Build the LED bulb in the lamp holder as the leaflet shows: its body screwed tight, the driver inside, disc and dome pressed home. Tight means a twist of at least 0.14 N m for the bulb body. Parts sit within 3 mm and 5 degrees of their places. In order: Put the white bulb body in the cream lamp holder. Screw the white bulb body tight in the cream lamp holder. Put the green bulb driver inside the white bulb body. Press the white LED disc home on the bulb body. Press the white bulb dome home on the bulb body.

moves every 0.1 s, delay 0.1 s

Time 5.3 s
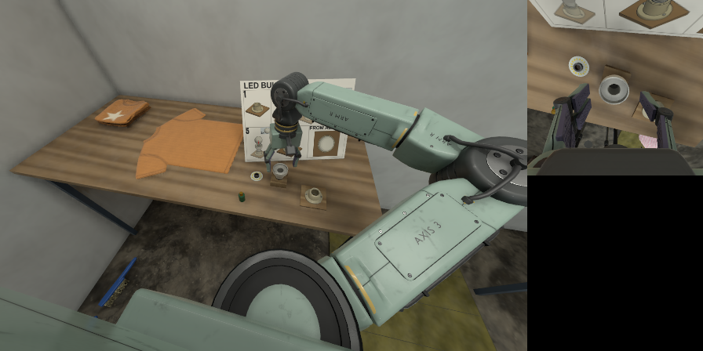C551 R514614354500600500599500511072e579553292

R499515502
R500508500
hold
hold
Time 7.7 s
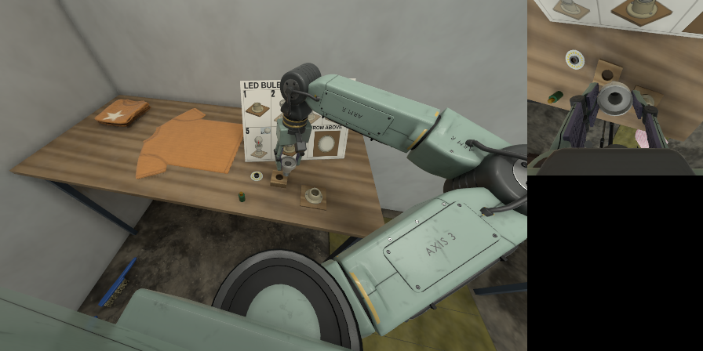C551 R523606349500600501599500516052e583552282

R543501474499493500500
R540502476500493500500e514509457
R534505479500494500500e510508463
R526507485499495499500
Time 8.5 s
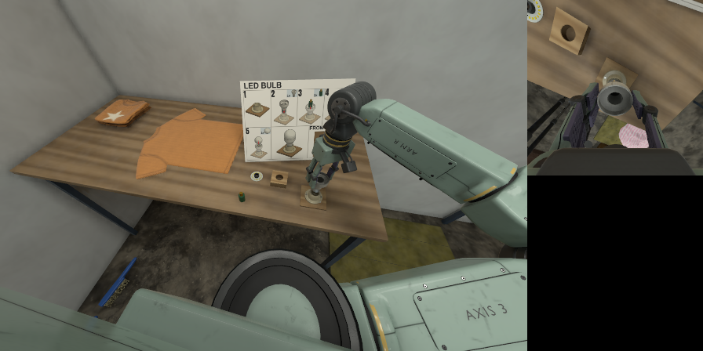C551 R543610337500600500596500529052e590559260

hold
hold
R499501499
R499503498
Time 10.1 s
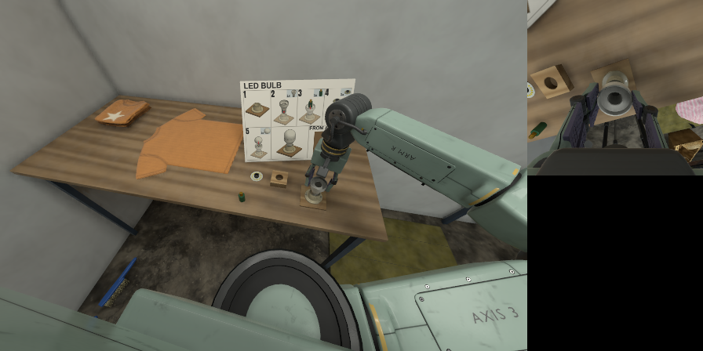C551 R543615336500600501574500433052e589552258

R499502499500556500500
R498502500500555501500e499498501
R498502500500556501500
R498502500500557501500e502507502
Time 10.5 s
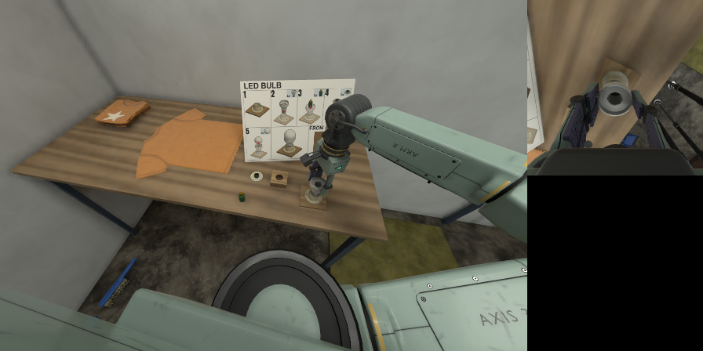C551 R544615336500600500505500400052e588548257

R498501501500556500500e501503501
R498501501500556500500e500500501
R498501501500556501500e500501501
R498501502500556501500
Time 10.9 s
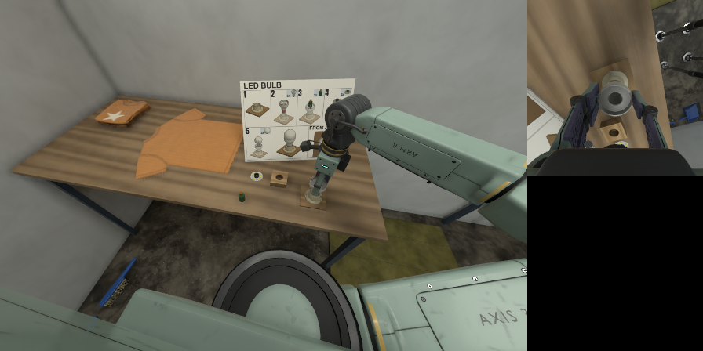C551 R544615335501600500433500426052e588549257

R499501503500556501500e500501502
R499501503500557500500e501503503
R499501503501556500500e501503501
R500501503501556500500e501504501
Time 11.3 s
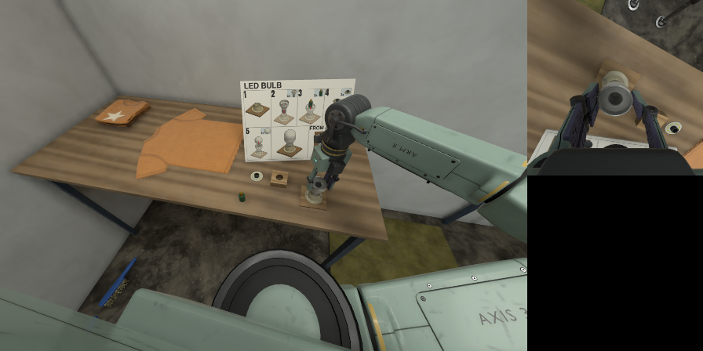C551 R543615335500600499400500496052e588549257

R500501503501556500500
R500501503501556500500e500501501
R500501503501556500500e501502501
R500501503501557500500
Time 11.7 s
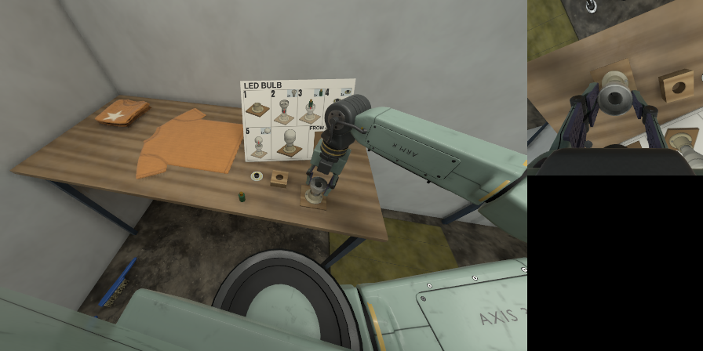C551 R543615335500600499426500567052e588549257

R501501502500557500500e500501501
R501500502500557500500e501502499
R501500502500556500500e502505500
R501500502500557499500e501502501
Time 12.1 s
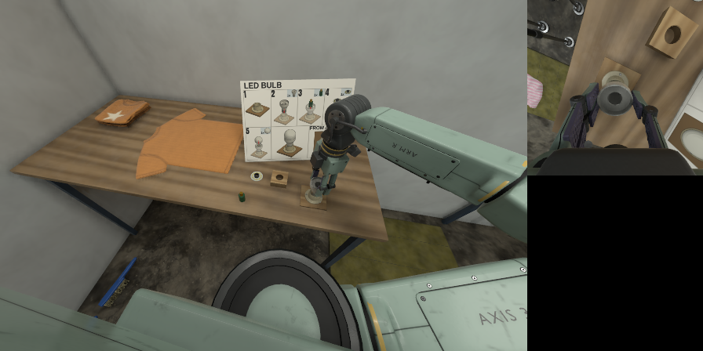C551 R543615335499600500496500600052e588549257

R501500501500556499500
R501500501500553500500
R501500500500535500500
hold
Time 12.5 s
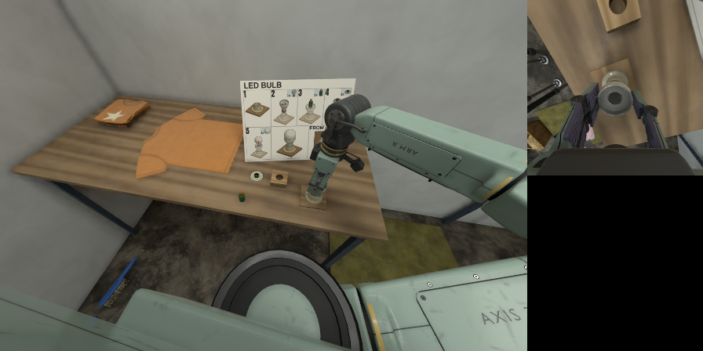C551 R543615336499600500560500580052e587545257

hold
hold
R501500500500501500515
R501500500500501500511
hold
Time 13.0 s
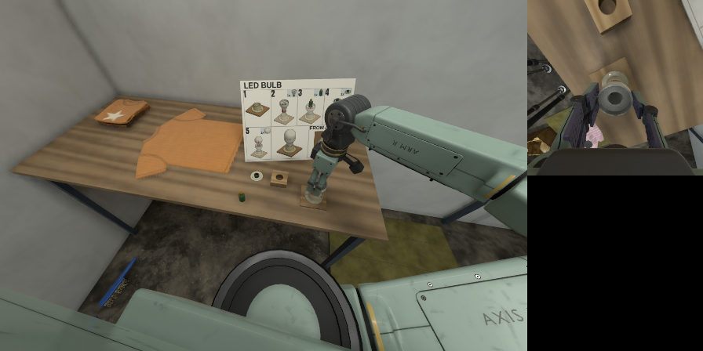C551 R543615336499600500562500579055e586545257

hold
hold
hold
R500500500500495500500
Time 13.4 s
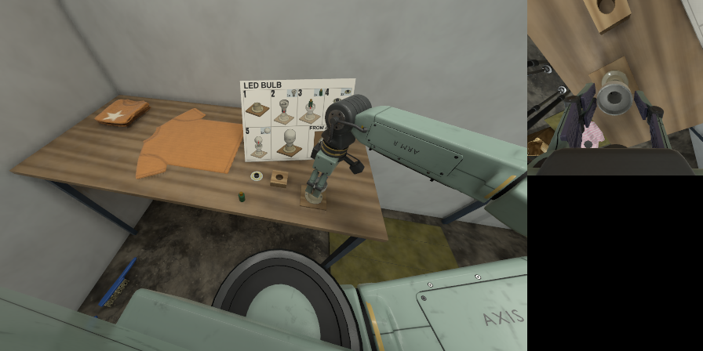C551 R543615336499600500562500579063e586545257

R500501500500488500500
R500501500500475500500
R500501500500459499500e506517503
R500500500500448500500
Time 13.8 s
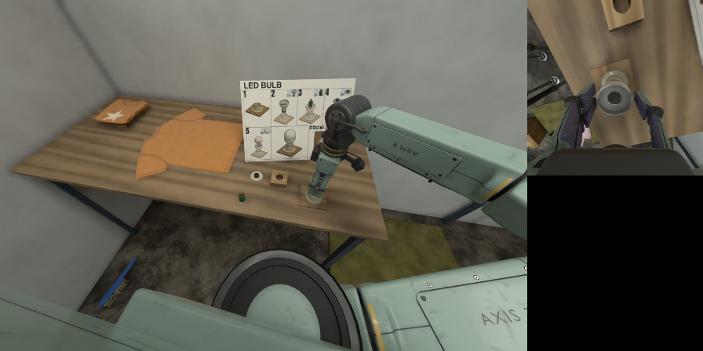C551 R543616336500600500531500595063e588549257

R500500501500444500500
R500500500500444500500
R499500500500444500500
R500501500500444500500
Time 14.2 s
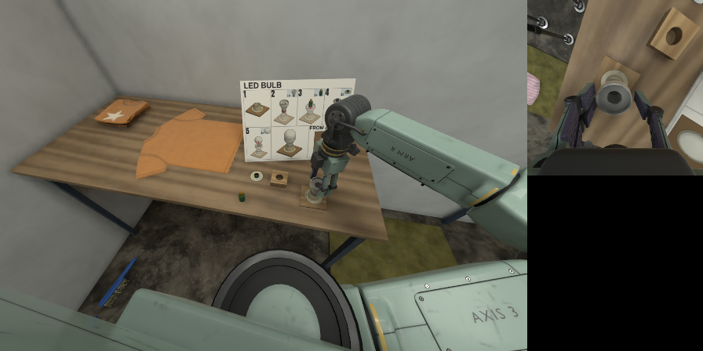C551 R543616336500600500454500589063e590556258

R500500501500444500500
R500500500500444500500e504519503
R500500500500443500500
R500500500500444500500
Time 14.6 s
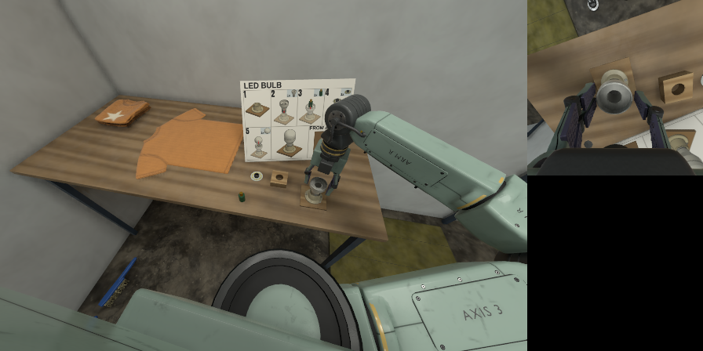C551 R543616336500600500404500529063e591564260

R500500500500444500500
R500500499500444500500
R500500500500444500500e501506501
R500500500500444500500e500497499
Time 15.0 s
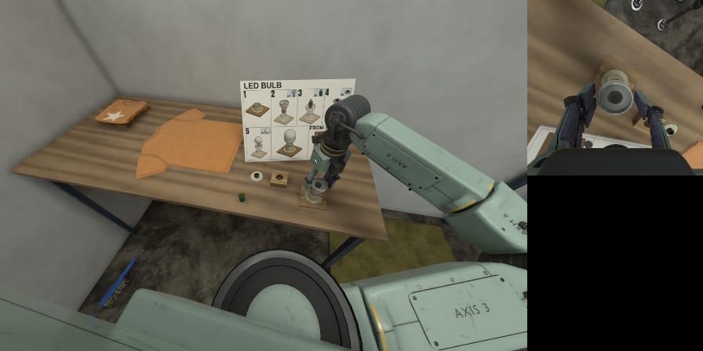C551 R543616336500600500413500451063e592568261

R500500500500445500500
R500500500500444500500
R500500500500443500500e500497499
R500500500500444500500e500492497
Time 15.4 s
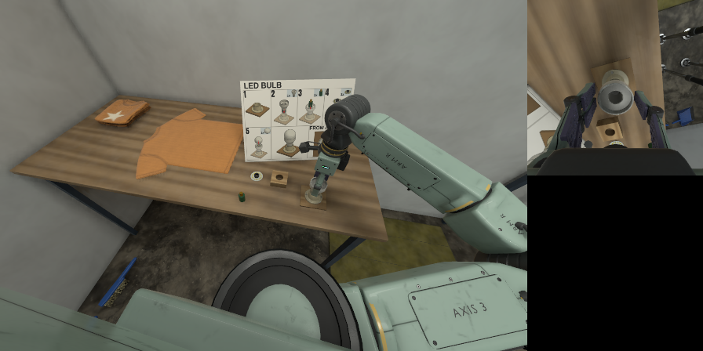C551 R543616336500600500473500404063e592568261

R501500500500443500500
R500500500500444500500
R500500500500445500500e499495500
R500500500500443500500
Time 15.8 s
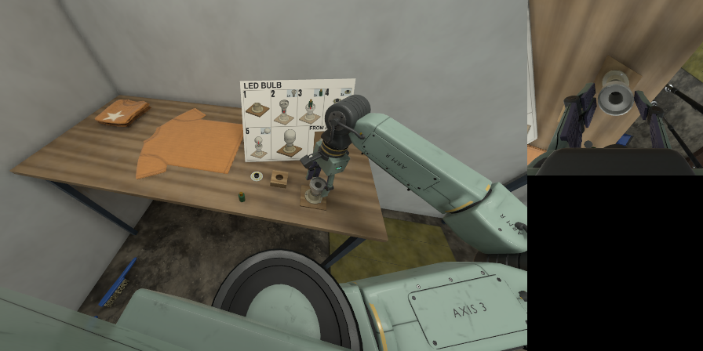C551 R543616336500600500550500413063e592568261

R500500500500443500500
R500501500500443500500e501509501
R500501500500443500500e500493497
R500500499500444500500
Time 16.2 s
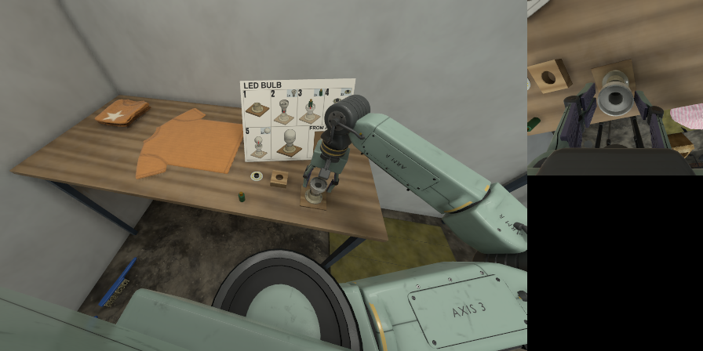C551 R543616336500600500597500477063e592568261

R500499500500444500500
R500501500500456500500
R500500501500478500500
hold
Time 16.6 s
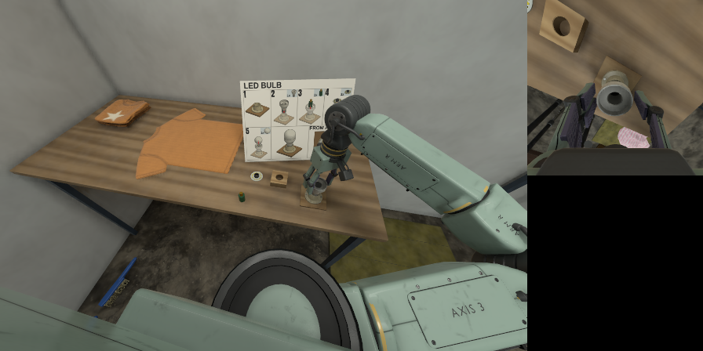C551 R543616336500600500594500535063e592570261

hold
R500501500500500500460
R500501500500500500460
R500500500500500500460
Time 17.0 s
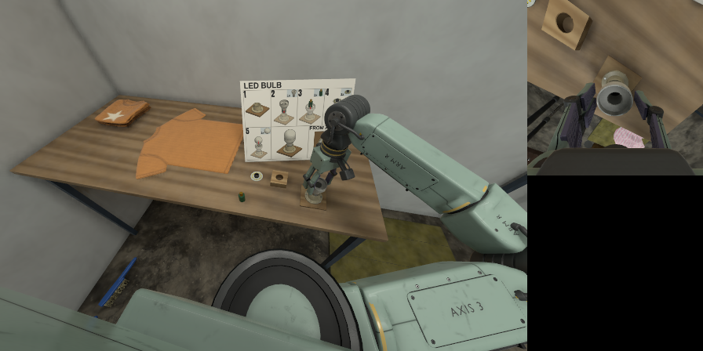C551 R543616336500600500593500536059e592570262

R500500500500500500460
R500500500500500500460
R500500500500500500490
R500500500500500500490
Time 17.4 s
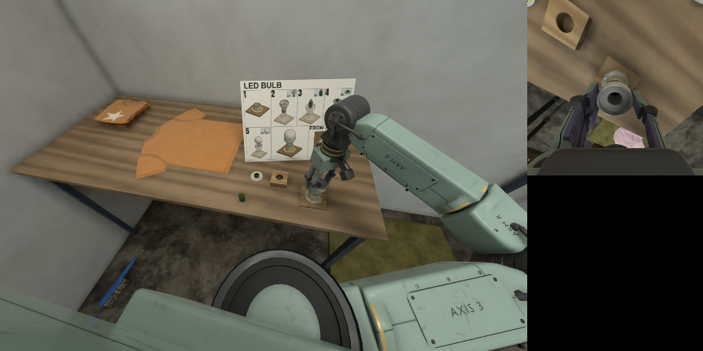C551 R543616336500600500593500536051e592570262

R500500500500500500490
R500500500500505500500
R500501500500512500500
R500501500500526500500
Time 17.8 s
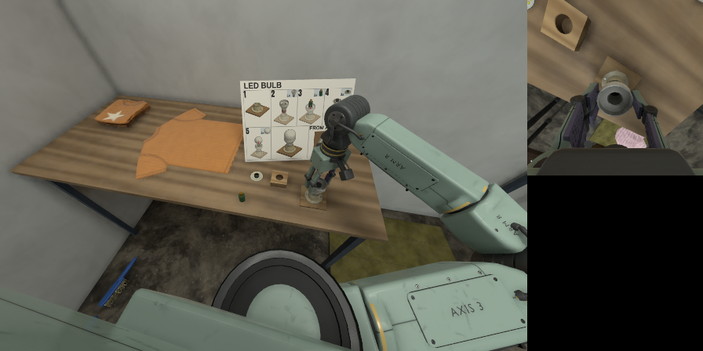C551 R543616336500600500596500529051e592570261

R500501500500541500500e499488497
R500501500500552500500
R500501500500555500500
R499501500500556500500
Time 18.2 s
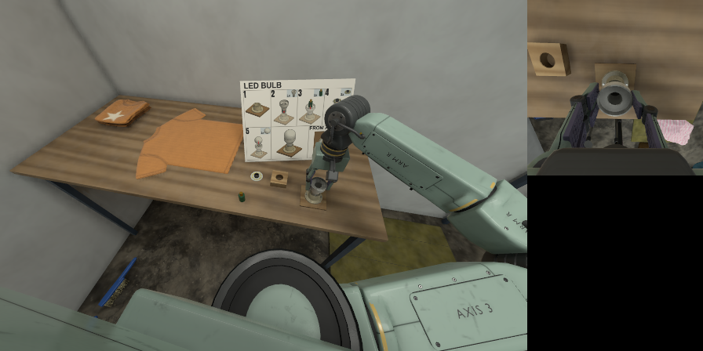C551 R543616336500600500593500464051e591565260

R499501500500557500500
R499500501500556500500
R499500501500556500500
R499500501500556500500
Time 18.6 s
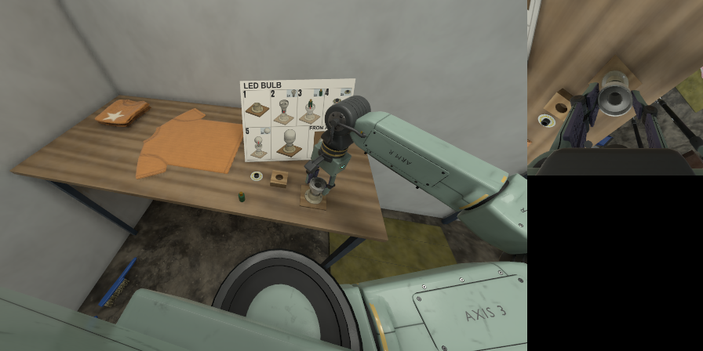C551 R543616336500600500539500408051e590559259

R498500501500557500500
R498500501500556500500
R498500502500557500500
R498500502500557500500
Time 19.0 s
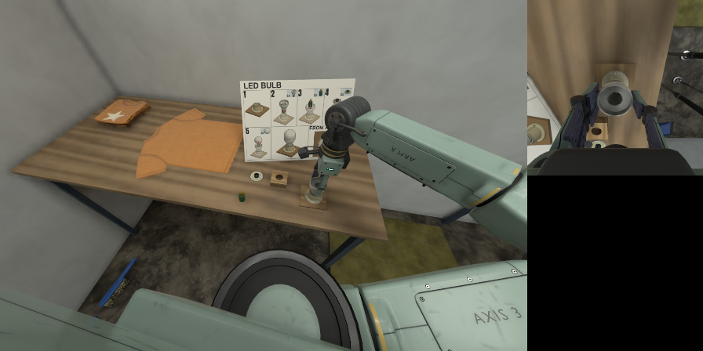C551 R544616336500600500461500408051e589551258

R498500502500557500500e498495502
R498500503500555500500
R499500503500556500500e500499502
R499500503501556500500e501503502
